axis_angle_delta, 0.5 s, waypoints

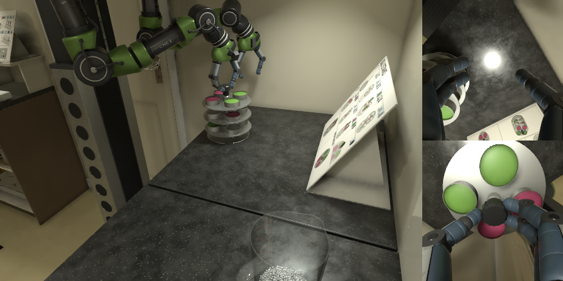R 391 107 1050, 0 0 -100, -55 -83 0, 25, tips 0 -21 145, 12 22 146, -12 21 146. L 411 299 1045, 0 0 -100, 71 70 0, 60, tips 0 39 145, 12 -38 146, -12 -38 147. Base. Camera 771 -762 1353, -41 78 -48, 90 43 -7

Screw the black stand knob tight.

right position: -0.1 0.0 -0.1; rotation: -0.82 -0.04 0.57 0.1; gripper: 4.1; thumb: 0.0 -0.9 0.0; index: 0.0 0.7 0.0; middle: 0.0 0.8 0.0
left position: 0.0 0.0 0.0; rotation: -0.53 -0.72 -0.44 0.5; gripper: 6.1; thumb: 0.0 -0.1 0.0; index: 0.0 0.0 0.0; middle: 0.0 -0.1 0.0
base: 0.0 0.0 0.0
